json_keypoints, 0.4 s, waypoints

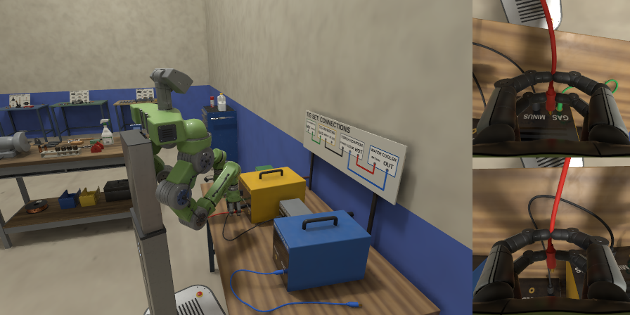R 300 -96 119, 0 0 -100, 28 96 0, 0, tips 19 -8 129, 18 7 130, -18 12 129, -18 -14 129. L 320 104 125, 0 0 -100, 19 98 0, 0, tips 19 8 129, 18 -6 130, -18 -13 129, -18 13 129. Base. Camera -258 -1142 877, 46 82 -35, 87 -49 -2
{"right": {"points": [299.7, -95.2, 239.3, 296.8, -105.1, 119.3, 302.4, -85.9, 119.3], "thumb": [19.0, -7.7, 129.1], "index": [18.4, 6.9, 130.3], "middle": [-18.4, 12.1, 128.6], "ring": [-18.4, -13.7, 129.0]}, "left": {"points": [320.0, 103.9, 245.5, 322.1, 113.5, 125.4, 318.2, 93.9, 125.5], "thumb": [18.8, 8.2, 129.4], "index": [18.4, -5.8, 129.9], "middle": [-18.4, -13.1, 129.1], "ring": [-18.4, 12.8, 128.9]}, "base": [0.0, 0.0, 0.000]}

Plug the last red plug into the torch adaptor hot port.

{"right": {"points": [299.7, -95.2, 239.4, 296.8, -105.2, 119.4, 302.4, -86.0, 119.3], "thumb": [18.1, 10.9, 114.7], "index": [18.4, -22.0, 105.6], "middle": [-18.4, -13.8, 108.9], "ring": [-18.4, 13.6, 108.9]}, "left": {"points": [320.1, 103.9, 245.6, 322.1, 113.4, 125.6, 318.3, 93.8, 125.6], "thumb": [18.9, -11.0, 115.0], "index": [18.4, 22.7, 105.3], "middle": [-18.4, 15.0, 108.1], "ring": [-18.4, -14.3, 108.8]}, "base": [-3.0, -12.2, -0.004]}
